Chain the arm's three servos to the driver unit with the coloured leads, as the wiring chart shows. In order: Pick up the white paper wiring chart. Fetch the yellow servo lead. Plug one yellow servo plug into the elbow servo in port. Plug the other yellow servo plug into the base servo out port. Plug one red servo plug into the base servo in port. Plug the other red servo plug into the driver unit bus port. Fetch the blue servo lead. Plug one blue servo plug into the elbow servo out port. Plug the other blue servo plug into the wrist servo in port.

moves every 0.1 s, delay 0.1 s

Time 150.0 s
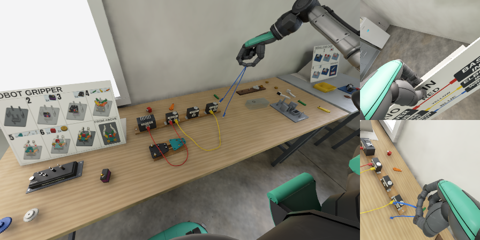C544 R575557388502600499423502563000t519539607i522552608m507545563r490543556l478542551e609533296 L351540183516599499599484493000t514461624i520449626m504448625r487450622l473447609e423535137

R528529477496500496500
R528528476496500496500
R528528476497500496500
R528529476497500496500
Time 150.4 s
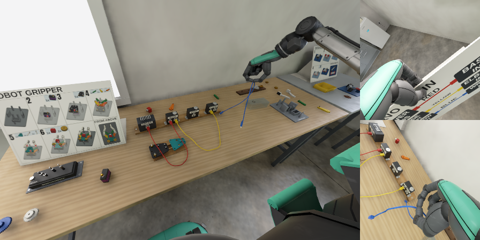C544 R586570378508600494423510563000t519539607i522552608m507545563r490543556l478542551e616535286 L351540183516599499598484493000t514461624i520449626m504448625r487450622l473447609e423535138

R528530477497500497500
R528529477497500497500
R528530477497500497500
R528530477497500497500e508503481 Le500499500
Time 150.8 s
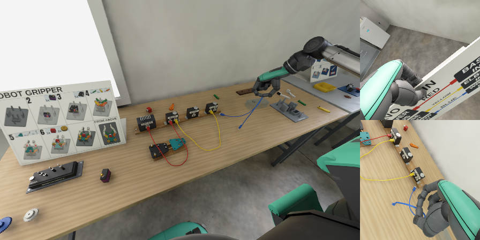C544 R598582369513599490424516562000t519539607i522552608m507545563r490543556l478542551e620535277 L351540183516599499599484493000t514461624i520449626m504448625r487450622l473447609e423535138

R527532478497500498500
R525532479498500498500
R525534479498500498500
R525534479498500498500
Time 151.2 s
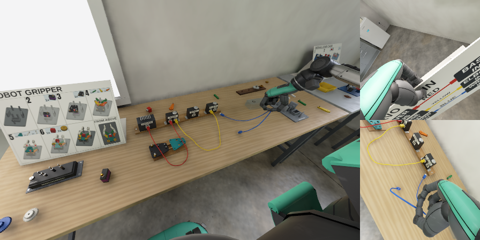C544 R609595359516598487424521562000t519539607i522552608m507545563r490543556l478542551e623535270 L351540183516599499599484493000t514461624i520449626m504448625r487450622l473447609e423534138

R525534479498500498500
R526534480499500498500
R525534480499500498500
R525534480499500498500
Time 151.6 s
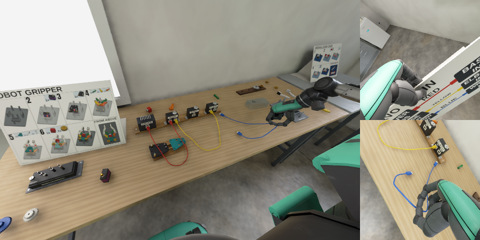C544 R620610351519597485425524561000t519539607i522552608m507545563r490543556l478542551e624535266 L351540183516599499598484493000t514461624i520449626m504448625r487450622l473447609e423534138

R522536482
R519537484499500499500
R513533489
R508525494
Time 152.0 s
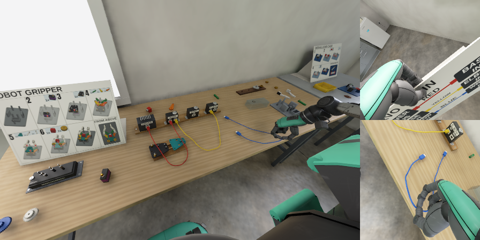C544 R628625344521596483425527561000t519539607i522552608m507545563r490543556l478542551e624536267 L351540183516599499599484493000t514461624i520449626m504448625r487450622l473447609e423534138

R504513498
R501504499
hold
hold
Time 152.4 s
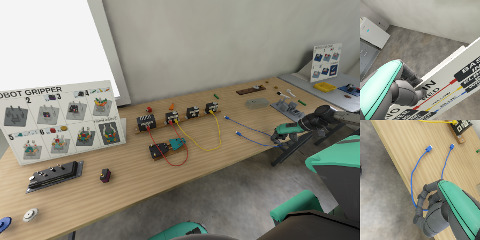C544 R630630343521596483425527561000t519539607i522552608m507545563r490543556l478542551e624537268 L351540183516599499599484493000t514461624i520449626m504448625r487450622l473447609e423534138

hold
Lt501481493m500503499r501502499
hold
R499500501
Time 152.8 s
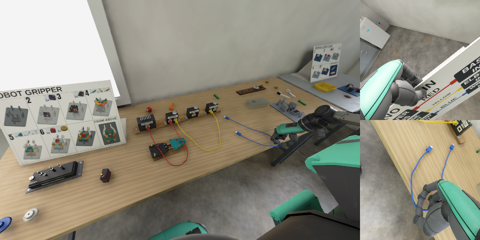C544 R630629343521596483425527561000t519539607i522552608m507545563r490543556l478542551e624537268 L351540183516599499599484493000t514461625i520449626m504448625r487450622l473447609e423534138

hold
hold
hold
Rt499506496i498494497m500500501r500500501
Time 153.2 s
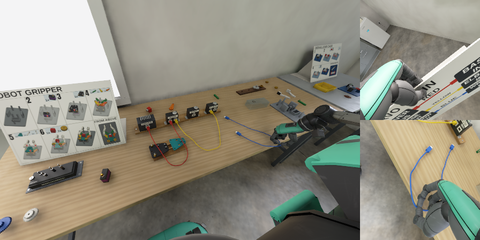C544 R629629343521596483425527561000t519539607i522552608m507545563r490543556l478542551e624537268 L351540183516599499599484493000t514462625i520449626m504449625r487450622l473447609e423534138

Rt499499499i498501499m500499505r500500503l500499501
Rt499491499i498510500m500498508r500498508l501498506
Rt500488501i498515500m500499507r500499506l501498505
Rm499500506l500499504
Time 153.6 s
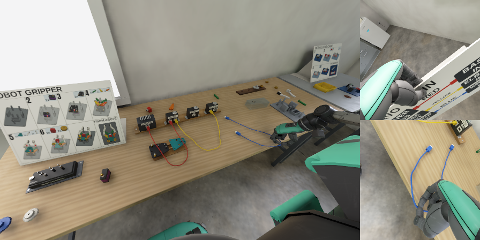C544 R629629343521596483425527561000t518535606i519557607m507543569r490541561l479540554e623537268 L351540183516599499599484493000t514462625i520449626m504449625r487450622l473447609e423534138

Rt500494500m499501505r500500502l500500502
Rt500498499r500500502l500500502
Rr500500502
Rr500500502l500500502
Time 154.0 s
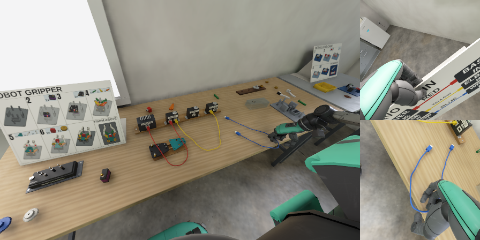C544 R629629343521596483425527561013t517527607i517567608m506544574r490541564l478539558e623537268 L351540183516599499599484493000t514462625i520449626m504449625r487450622l473447609e423534138

Rr500499501
Rr500499501
hold
hold
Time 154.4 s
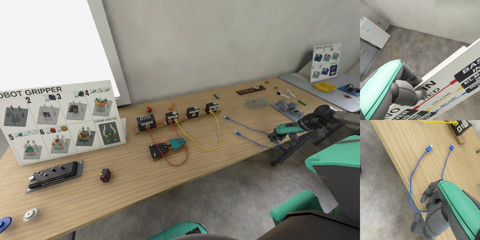C544 R629629343521596483425527561013t517527606i517567608m506544574r490540566l478539559e623537268 L351540183516599499599484493000t514462625i520449626m504449625r487450622l473447609e423534138

R499486501500501500500
R497474503501503500500
R492477509503509500500e503497487
R485489515504515501500e501499493
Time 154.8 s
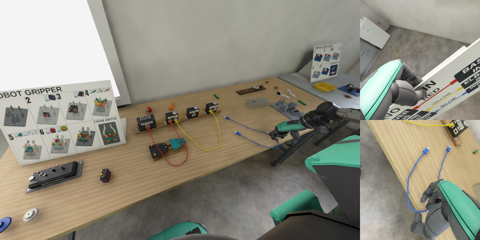C544 R629623344520596483427526564013t517527606i517567608m506544574r490540566l478539559e624535264 L351540183516599499599484493000t514462625i520449626m504449625r487450622l473447609e423534137

R481497519505519501500e501501498
R481499519505519501500
R481498520506519501500
R481499518505519501500
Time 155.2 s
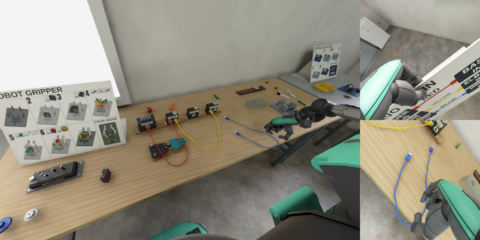C544 R621622352515598486446520582013t517527606i517567608m506544574r490540566l478539559e624536264 L351540183516599499599484493000t514462625i520449626m504449625r487450622l473447609e423535137

R481498518506519501500
R481498519506519501500 Lt502480493r500502499
R480498519505519501500
R480498519505519501500
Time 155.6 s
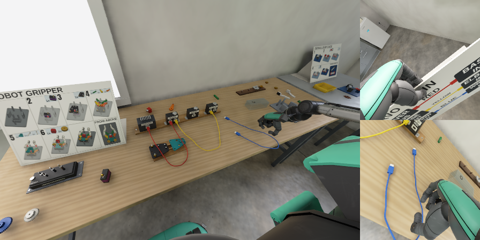C544 R613621360510599490470513595013t517527606i517567608m506544574r490540566l478539559e624535267 L351540183516599499599484493000t514462625i520449626m504449625r487450622l473447609e423535138

R481498518505519500500
R481498519505519501500
R481498519504519502500
R481499519504520503500
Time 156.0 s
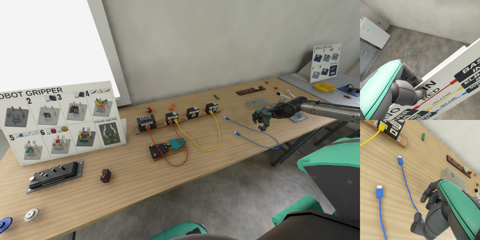C544 R604620368506600494496506600013t517527606i517567608m506544574r490540566l478539559e622536272 L351540183516599499599484493000t514461625i520449626m504448625r487449622l473447609e423535138

R481498519503520503500
R481498519503520503500
R482498519503519502500
R481498519503519503500
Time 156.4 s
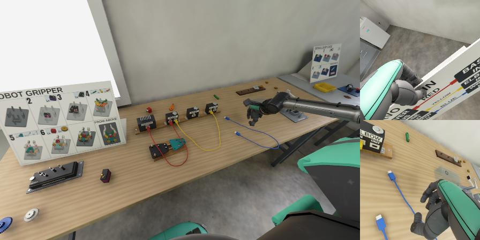C544 R596620375500600498524502597013t517527606i517567608m506544574r490540566l478539559e619538280 L351540183516599499599484493000t514461625i520449626m504448625r487450622l473447609e423535138

R481498519503519503500
R481498519502520503500
R481498519502520503500
R481500519503519503500
